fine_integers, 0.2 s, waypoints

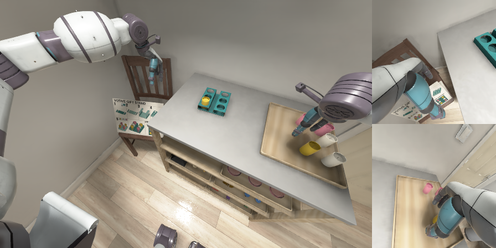R 664 -308 963, 0 0 -100, 73 -68 0, 67, tips 21 14 153, 30 101 154, 6 102 155. L 734 422 967, -37 -12 -92, -92 -12 38, 68, tips 22 2 154, 22 -118 154, 9 -54 93. Base. Head 22 52. Camera 209 28 1375, 57 23 -79, 38 -93 0
66416,-30816,96288,28828,12485,-22,6704,2111,1414,15290,3036,10146,15439,570,10171,15467,73449,42170,96702,21110,-18207,-2915,6762,2168,191,15353,2159,-11795,15449,892,-5427,9296,0,0,0,3846,9088

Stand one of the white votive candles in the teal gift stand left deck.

65341,-35890,96588,28989,12106,-22,6740,2126,1385,15290,3032,10167,15440,573,10190,15470,73446,42187,96716,21112,-18210,-2924,6740,2175,181,15356,2180,-11790,15445,894,-5428,9308,2,4,2,3825,9074
